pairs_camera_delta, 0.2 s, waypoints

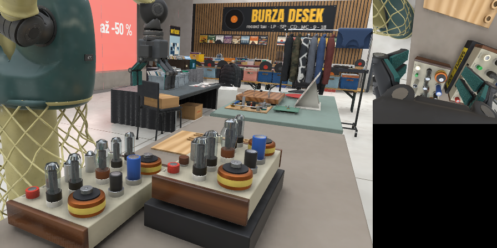R -109 -119 943, -4 97 25, 90 15 -42, 112. Base. Camera 409, 4 -97 -25

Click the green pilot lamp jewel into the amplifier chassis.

position x=+4 y=+7 z=+6 rotation rx=+0.2 ry=+0.1 rz=-0.2 | base forward=+0 left=+0 turn_left=+0.0
